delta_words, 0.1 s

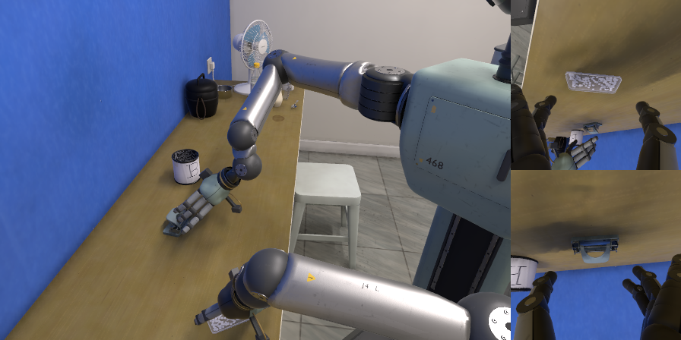R -181 636 861, -70 68 20, -26 1 -96, 116, tips 0 -70 146, 23 104 128, 0 64 147, -23 49 147. L -47 661 525, -24 85 47, -89 0 -45, 122, tips 0 72 145, 23 -103 129, 0 -68 148, -23 -103 129. Camera 724, 0 52 86, 100 -1 0

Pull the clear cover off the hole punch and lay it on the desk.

R right 14 up 33 near 4 tipaway 1 cw 1 open 1t500500499i500500500m500499501r500500500 L right 5 up 38 near 11 tipaway 0 open 2t500500500i500499500m500498499r500499500
